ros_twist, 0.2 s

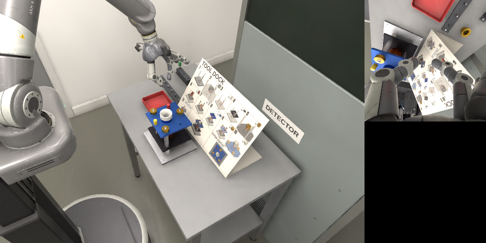R 569 176 1046, 15 -27 -95, 91 42 2, 26, tips 0 -26 176, 30 124 157, 0 24 179, -30 124 157. Base. Camera 211 -651 1792, 31 58 -75, 88 -48 -1

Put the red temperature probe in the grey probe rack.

twist: {linear: {x: -0.089, y: -0.224, z: 0.011}, angular: {x: 0.00, y: 0.03, z: -1.54}}
gripper: {position: 0.027}
thumb: {thumb_x: 0.000, thumb_y: 0.000, thumb_z: 0.000}
index: {index_x: 0.000, index_y: 0.000, index_z: 0.000}
middle: {middle_x: 0.000, middle_y: 0.000, middle_z: 0.000}
ring: {ring_x: 0.000, ring_y: 0.000, ring_z: 0.000}
cmd_vel: {linear: {x: 0.000, y: 0.000}, angular: {z: 0.00}}
